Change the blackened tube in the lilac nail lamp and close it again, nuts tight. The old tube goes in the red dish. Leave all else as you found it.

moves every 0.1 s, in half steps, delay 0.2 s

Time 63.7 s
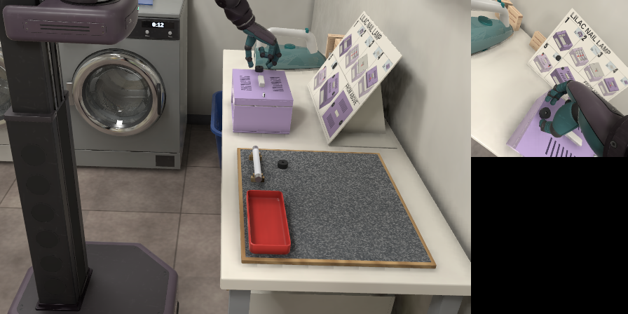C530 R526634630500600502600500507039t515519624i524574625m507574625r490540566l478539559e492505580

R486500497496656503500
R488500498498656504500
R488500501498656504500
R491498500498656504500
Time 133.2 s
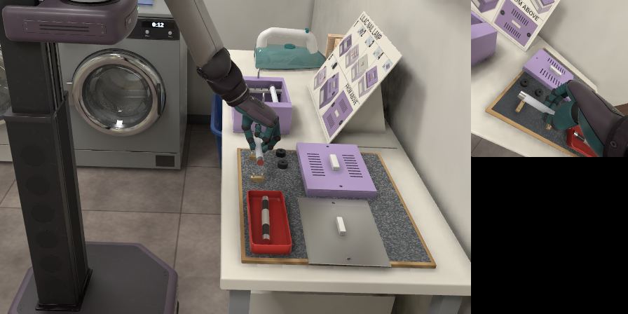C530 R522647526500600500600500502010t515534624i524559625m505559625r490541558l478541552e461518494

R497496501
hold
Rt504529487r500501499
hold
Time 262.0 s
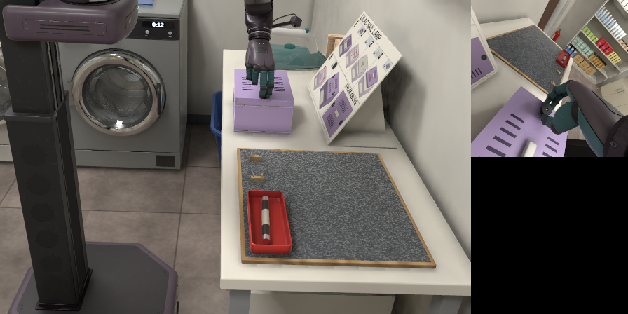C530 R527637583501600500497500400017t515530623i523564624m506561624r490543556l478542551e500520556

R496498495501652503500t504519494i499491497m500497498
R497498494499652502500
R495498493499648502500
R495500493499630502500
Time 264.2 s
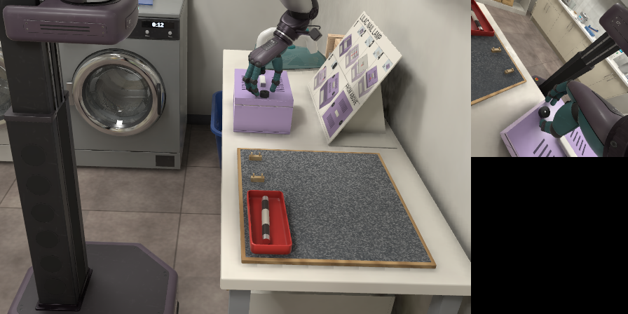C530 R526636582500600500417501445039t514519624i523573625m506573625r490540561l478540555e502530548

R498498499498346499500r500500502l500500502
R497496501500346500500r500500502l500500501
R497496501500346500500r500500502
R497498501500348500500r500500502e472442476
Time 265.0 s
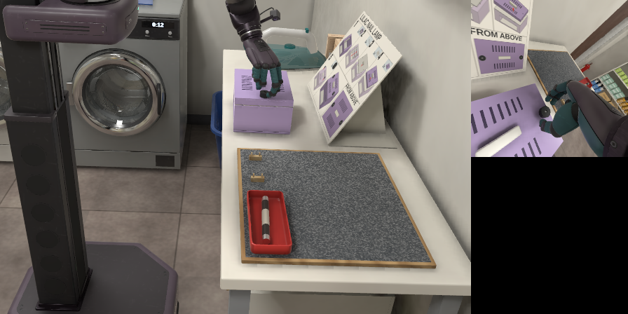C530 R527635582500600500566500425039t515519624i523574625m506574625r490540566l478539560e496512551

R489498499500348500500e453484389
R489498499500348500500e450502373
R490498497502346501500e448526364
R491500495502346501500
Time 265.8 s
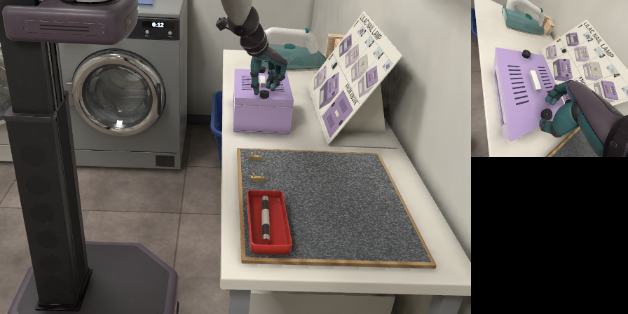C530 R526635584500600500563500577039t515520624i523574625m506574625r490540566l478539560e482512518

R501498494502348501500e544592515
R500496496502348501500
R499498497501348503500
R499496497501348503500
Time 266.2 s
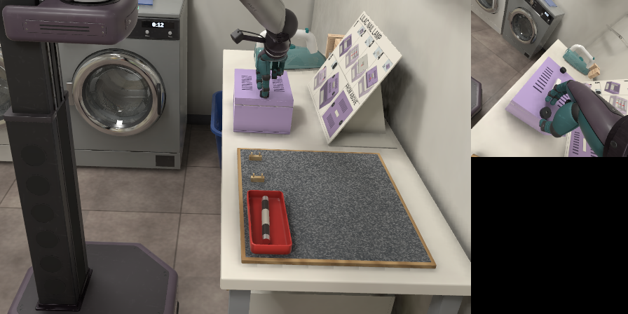C530 R526635583501600499483501598039t515520624i523574625m506574625r490540566l478539560e484528510

R500498500498348504500
R499498502498348504500
R499500502498350504500
R499502502498360504500e534504598
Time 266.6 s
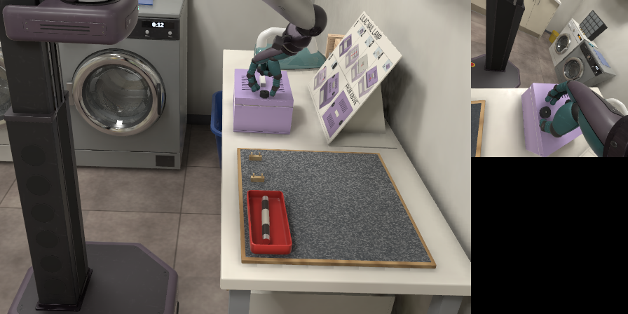C530 R526635582501600500414501551039t515520624i523574625m506574625r490540566l478539560e495536524

R500506500497376501500
R498508499497402501500
R498508499497430501500
R498504499499460502500
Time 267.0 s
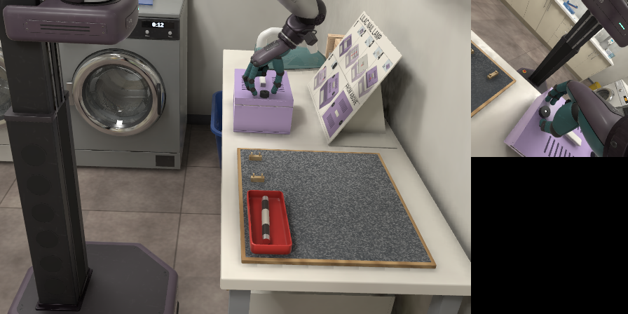C530 R526636583500600501403501474039t515520624i523574625m506574625r490540566l478539560e501537539

R498502499500480500500
hold
hold
hold
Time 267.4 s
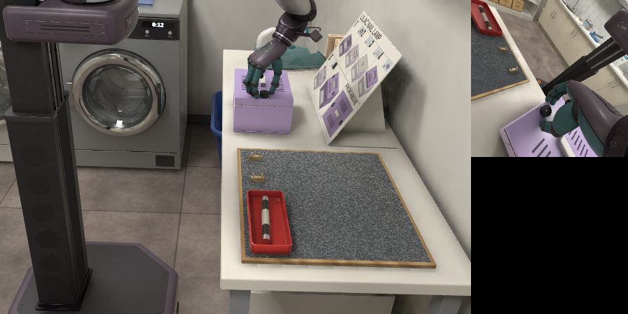C530 R526637583500600500416500446039t515520624i523574625m506574625r490540566l478539560e502536545

R498500499500502500500t500506500i501496500m500494500
R499500497500504500500t500512500i501489500m500488500
R499500497500514500500m500488500
R499498497500528500500t500501500i500498500m500499500
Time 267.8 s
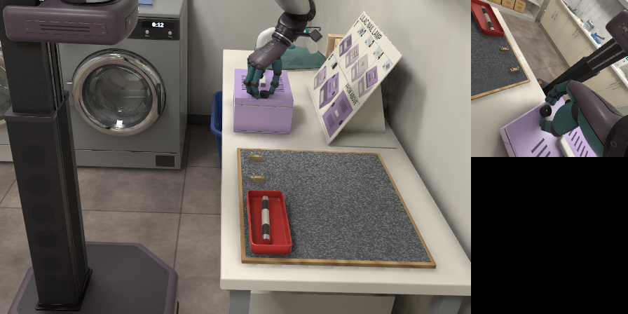C530 R526637583500600500416500445034t515522624i524572625m506571625r490540566l478539560e502536545

R496500498500552500500t501504499i499502500m500501499r500500499l501500499e496516473
R497500496500576500500t502510497i499500499m500499498r500500497l501500497
R499500497500606500500t502514496i499496499m500495498
R497500496500630500500r500500497l501500497e476518417
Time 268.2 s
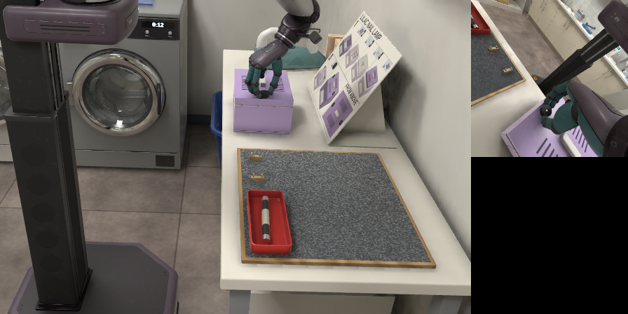C530 R526637583500600500408500462024t514527624i524566625m506565625r490540565l479539559e502537543

R496498495500646500500t504514497i499495499m500495499r500500497l501501497
R496498495502652501500
R496498495502654501500r500500497l500500498
R495498497502656501500i500496499r500500497l500500498
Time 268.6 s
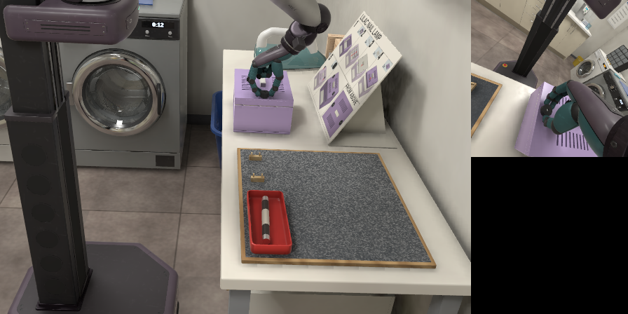C530 R527638583501600499405501531018t511529623i523564624m506562624r490540561l479539555e499539532

R493498496502656501500t506514496l500500498
R492498498502656501500r500501498l500501498
R494498499504656500500
R493498501503656499500
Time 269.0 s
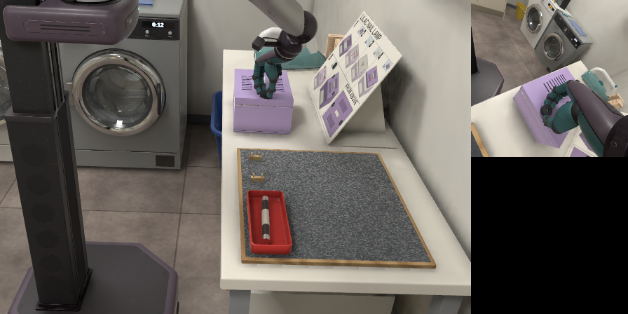C530 R527638583501600499462501592018t511530624i523564624m506562624r491540558l479540553e489534515

R493498501503656499500t506513496r499501499l500501499
R494498503503654499500
R494496503503654499500e534410620
R495496502501656498500t507514496r500502499
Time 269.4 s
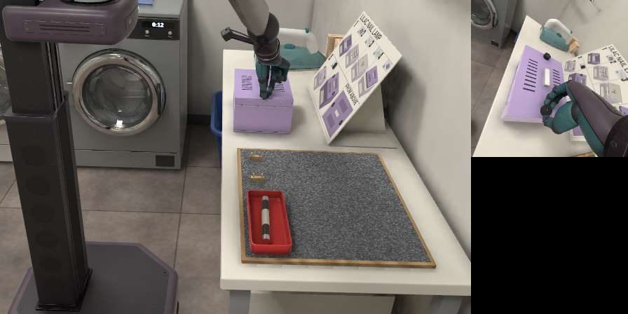C530 R527638582499600500546501589018t511530624i524563624m506562624r490541557l479541551e482520511

R496496500498656499500t509516496i499496499m499495498e551456652
R496498498496656498500
R496498498496654500500t508517496e545502633
R494498499496654500500t507516496i499495499m500496499
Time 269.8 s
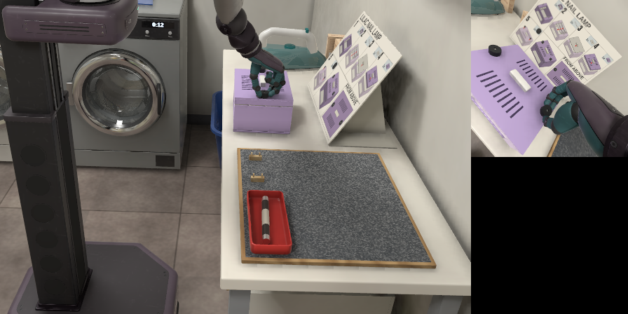C530 R527637583499600502598500522018t512529624i523563624m506561624r490543556l478541551e488508530

R496498500496654500500e538534595
R495498502496656500500
R495498502496656503500
R495498502498656504500
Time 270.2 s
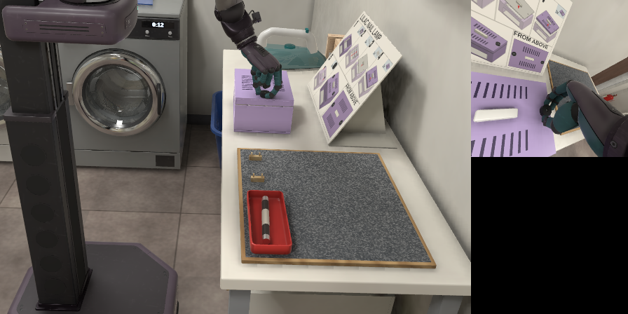C530 R527637582501600501580500440018t513529624i523563625m506560624r490543556l478541551e495510549

R495498502499654502500e527566517
R497498501499654502500
R498498499499656502500
R498498499501656503500
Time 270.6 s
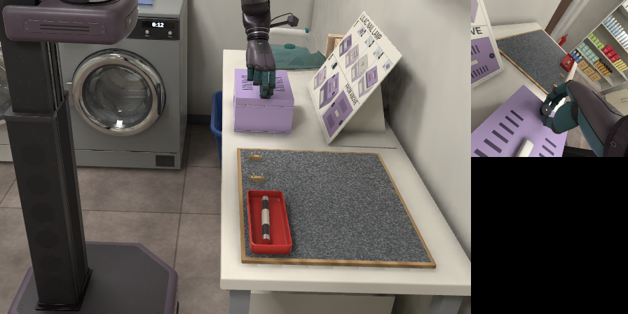C530 R527637583501600500506500400017t513529624i523563625m506560624r490543556l478541551e500518556

R497500496502656501500
R497500496500656500500
R497498496499656502500
R498498495501652503500
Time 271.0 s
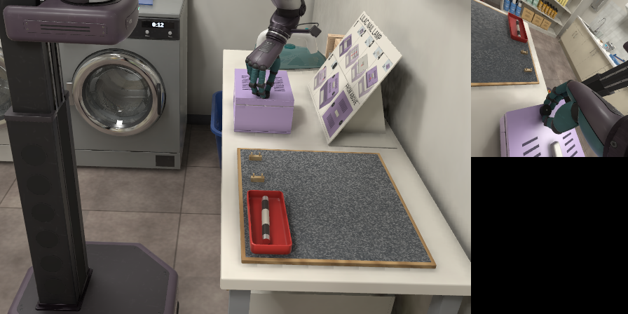C530 R527637583501600500428501431017t511529624i523563625m506560624r490543556l478541551e502528553

R499498493502634501500e482526406
R498498490502610501500t512514496i499495498m500499499e477534399
R498498490501572503500t508513497i500494499m500497499e480530423
R496498491501540503500e488520455
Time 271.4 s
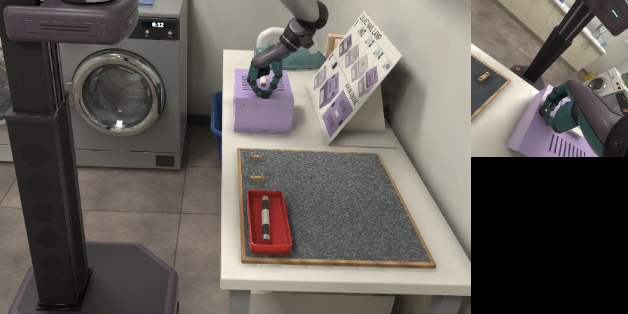C530 R527638584501600500400501504012t508533623i523562624m506558623r490543556l478541551e501533541

Rm500496499e493510478
R496498495500506500500t508512497i499493498m500496499
hold
hold
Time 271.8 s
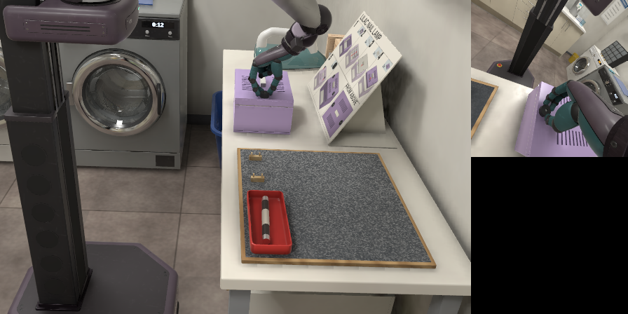C530 R527637583500600500404499528011t508534623i524562625m506557623r490543556l479541551e499537532

Rt505507499i499496499m500498499
R497498494498498499500t501500500i499500500m500500499
R497496494498488499500t501498500i500502500m500502500
R497496494500478500500t502497500i500504500m500504500
R498494495500464500500t504491500i500511500m500512501r500499502l500499501
R497496496500452500500t508488501m500516501r500500504l501497503
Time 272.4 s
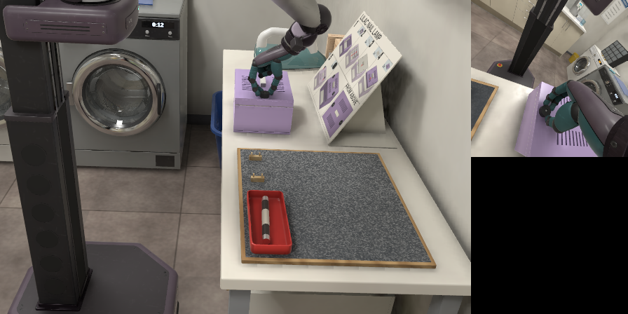C530 R527637583500600500403500526015t505531623i524563625m506559624r490543556l479541551e499537532

R498496499500444500500t510488501r500499504l500498505
R498500499500444500500t506495501m500505501r500498506
R498502499500450500500t502500500r500498505l500500503
R498502499500460500500r500500503
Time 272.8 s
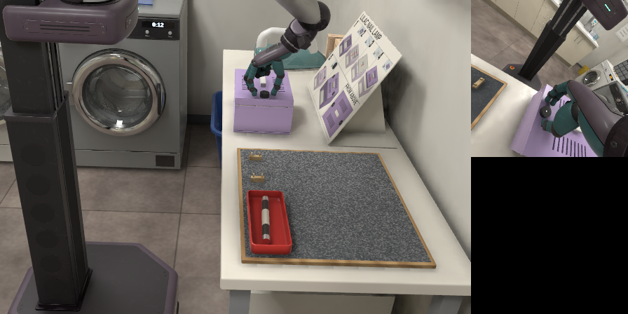C530 R526637582500600500400500503039t513519624i524573625m506574625r490543559l479539554e500537536

R498502499498474499500r500500502l501500502
R498500499r500500502
Rl500500502
R498498499500498500500m501500500
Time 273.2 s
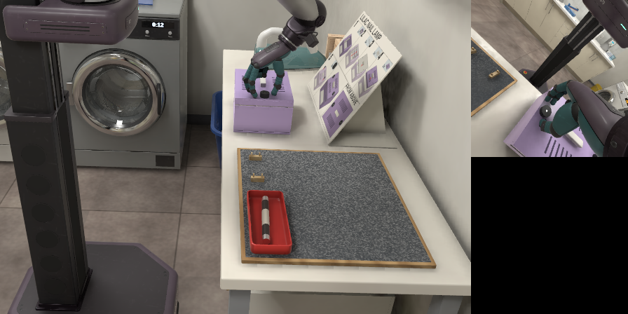C530 R527637582500600500402500479040t515519624i524574625m506574625r490541564l479539557e502536541

hold
Rl500500501
hold
Rt500511500i500488500m500488500
hold
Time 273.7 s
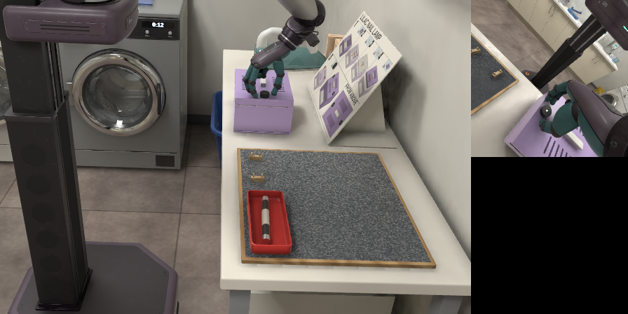C530 R527637582500600500403500476040t515519624i524574625m507574625r490541566l478539559e502536541

R498500499500506500500t500511501i500489500m500489500
R498500499500516500500t500499500i500498500m500498500
R498500499500530500500t501506498i499497499m499498498l501500499
R499500497501542498500t502517494i498492497m499493496r500500497l501500498
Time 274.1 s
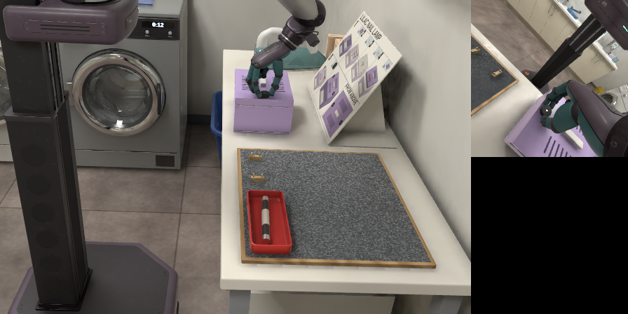C530 R527637582500600500403500478021t515527625i524563626m507563626r490541566l478539560e502536541

R499498497501552498500t503527490i498487495m499488494l501500497
R499498497500558500500r500500497
R498498499502554501500t505526491i498486495m500487495r500500497l501500497
R498496499502546501500t507525491r500500497
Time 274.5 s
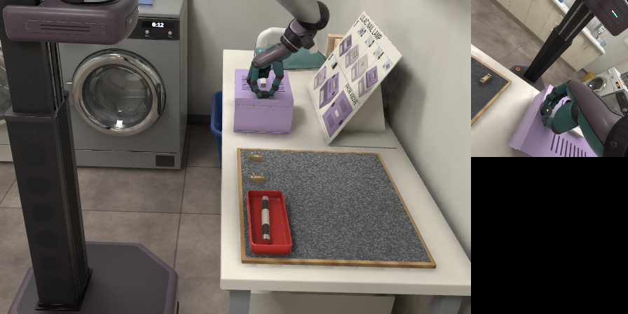C530 R527637582500600500400500501017t512530623i524562625m506562624r490541563l479539557e501537538

R498496499500534500500r500500497l500500498
Rt508526490r500500497l500500498
R498498499500510500500
Rt509526491r500501497l500501498
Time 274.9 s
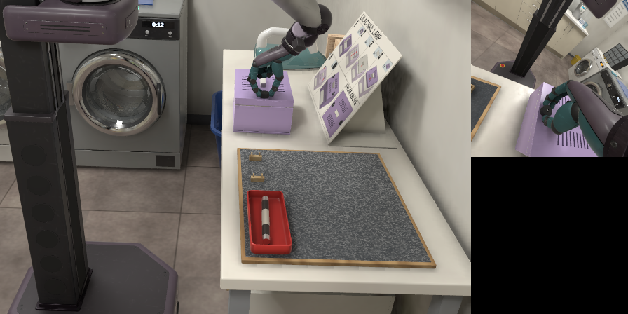C530 R527637582500600500403500525017t511530624i524561625m507562625r490540560l479539554e499537532

hold
hold
Rt505514496i498493498m499493497
Rt499500500i500499500m500499500r500499501l500499501
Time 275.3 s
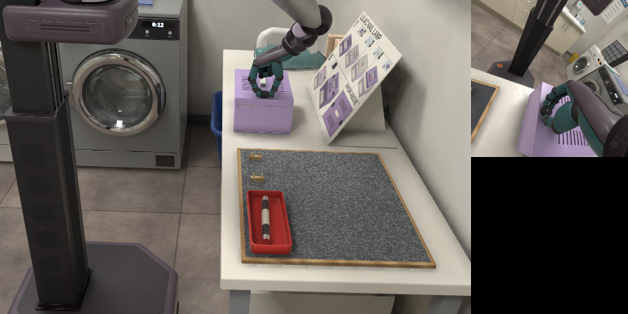C530 R527637582500600500404500528017t512530624i524561625m507562625r490541557l479540552e499537531

Rt500498500i500502500m500502500
Rt500496500i500504500m500504500
Rt502491500i500511500m500511500r500500502l501500502
Rt503490500i499512500m500512500r500499503l500500503
Rt503494500i499508500m500507500r499501504l500500503
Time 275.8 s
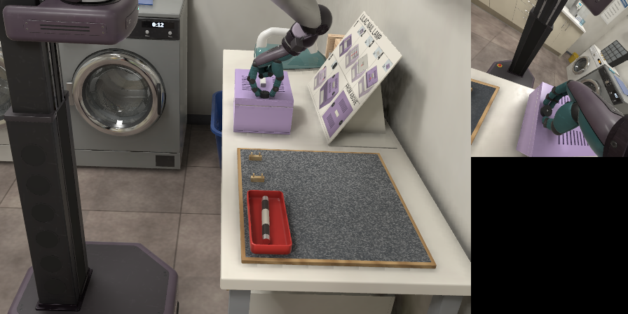C530 R527637582500600500404500528024t511526624i525564625m507565625r491540558l478539553e499537531

Rt502499500m499502500r500500504
Rr500501503l501500502
Rr500500502
Rr500500502l500500502
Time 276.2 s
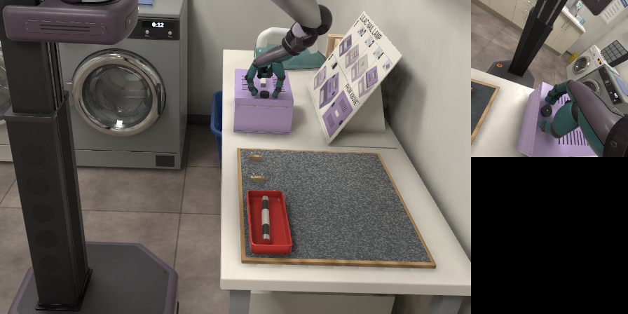C530 R527637582500600500404500528041t514519624i524574625m507575625r490540563l478539556e499537531

Rr500500502l500500502
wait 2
R498488499t500494500i500506500m500506500
R496474500
R493452501501496498500
R484434505501488498500
